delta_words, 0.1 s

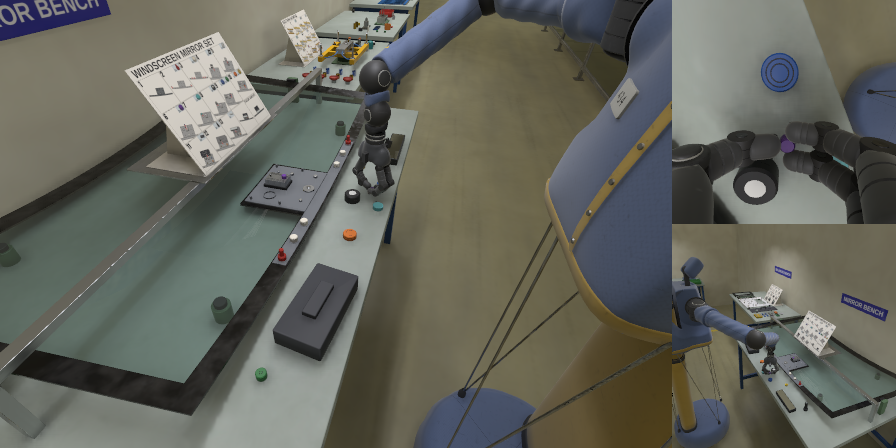R 118 677 1009, -1 100 -1, 70 0 -71, 2, tips 0 -15 159, 15 10 160, -15 10 160. Base. Camera 701, 0 63 78, 100 0 0

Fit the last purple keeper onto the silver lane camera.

R left 47 up 19 away 3 cw 4 tipright 1 close 2t500503499i500498499m500498499 B500500500
